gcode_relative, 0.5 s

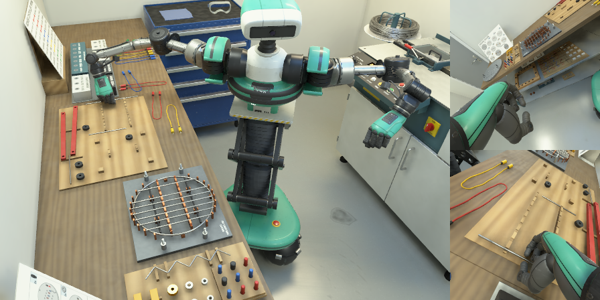R 35 -725 15, -35 3 -94, 81 50 -29, 4, tips 18 33 106, 18 60 108, 7 44 74, -10 40 66, -21 39 59. L 370 420 195, 1 0 -100, -68 73 -1, 5, tips 18 -32 106, 18 -61 108, 6 -44 74, -10 -41 66, -22 -39 59. Base. Camera 1446 130 965, -76 -16 -63, -22 98 1

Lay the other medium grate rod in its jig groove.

T1 G91 G1 X-0.2 Y0.1 Z-1.9 A0.0 B0.0 C0.0 S0.0
T1 M100 (thumb) 0.0 5.6 -0.4
T1 M100 (index) 0.0 -4.9 0.1
T2 G91 G1 X0.0 Y0.0 Z0.0 A0.0 B0.0 C0.0 S5.5
